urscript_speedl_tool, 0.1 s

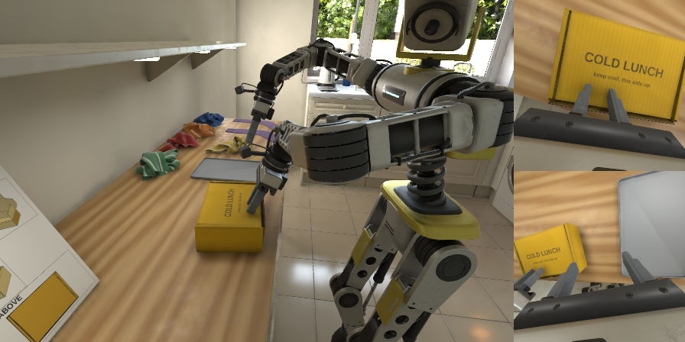R -16 302 963, -32 93 -16, -1 17 99, 80. L -4 400 694, -42 91 0, 0 0 100, 30. Base. Camera 487, 1 40 92, 100 -2 0

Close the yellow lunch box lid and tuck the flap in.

speedl(in_tool([0.000, 0.000, 0.000, 0.00, 0.00, 0.00]), a=5) # right
rq_move(69) # right
speedl(in_tool([0.031, -0.005, -0.068, 0.00, 0.00, 0.00]), a=5) # left
rq_move(186) # left
set_base([0.000, 0.000, 0.00])
